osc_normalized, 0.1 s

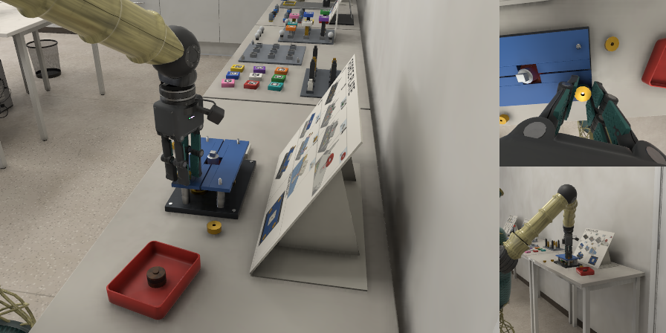R 699 -3 910, 0 0 -100, -53 -85 0, 25. Base. Camera 822 -769 1358, 1 87 -50, 100 0 1

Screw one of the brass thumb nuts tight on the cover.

[0.000, 0.000, 0.000, 0.003, 0.000, -0.314, 0.73, 0.000, 0.000, 0.000]
